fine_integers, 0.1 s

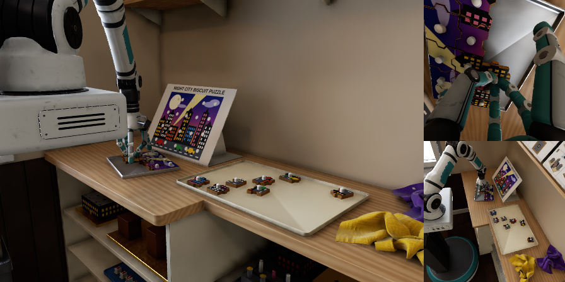R 425 449 47, 0 0 -100, -67 74 0, 7, tips 0 -11 145, 92 -30 144, 8 10 146, -6 10 146, -89 -29 145. Base. Camera -81 -649 371, 60 77 -23, 79 -62 0
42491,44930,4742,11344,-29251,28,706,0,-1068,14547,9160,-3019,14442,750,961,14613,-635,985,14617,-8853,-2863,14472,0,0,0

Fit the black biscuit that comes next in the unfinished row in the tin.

42500,44832,4210,11407,-29274,16,0,0,-149,14026,9148,-3027,14449,169,216,14087,-161,248,14072,-8860,-2874,14464,-4,18,-1
